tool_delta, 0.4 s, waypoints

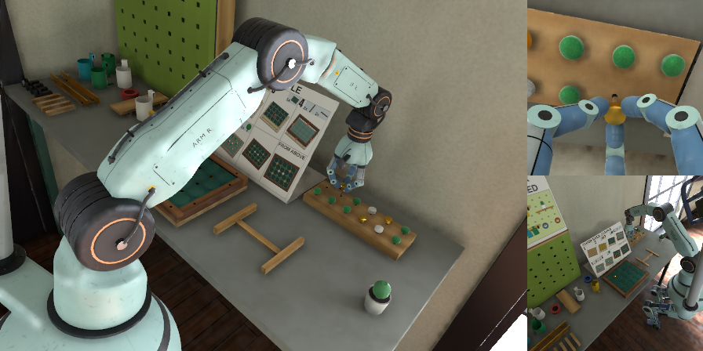R 292 611 829, 0 100 0, -45 0 89, 15, tips 0 -15 146, 13 7 146, -14 8 146. Base. Camera 678, 7 59 81, 99 -12 0

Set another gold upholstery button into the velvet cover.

R559501461500500499485t500507496i490494494m511493494 B500500500
